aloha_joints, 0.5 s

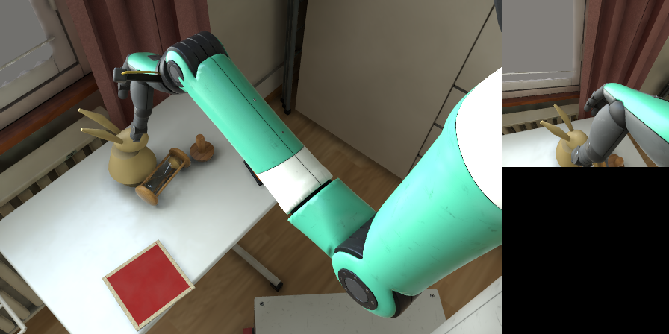R joints 52 0 106 4 -63 32, 474 -411 861, 41 10 -91, 24 -97 0, 86, tips 21 5 153, 30 111 154, 6 111 155. Camera 277 177 1525, -3 -56 -83, -100 5 0
[0.906, 0.001, 1.855, 0.070, -1.099, 0.561, 0.72, 0.021, 0.005, 0.153, 0.030, 0.111, 0.154, 0.006, 0.111, 0.155]

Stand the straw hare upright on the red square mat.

[0.895, -0.003, 1.796, 0.066, -1.032, 0.568, 0.63, 0.021, 0.010, 0.153, 0.030, 0.104, 0.154, 0.006, 0.106, 0.155]
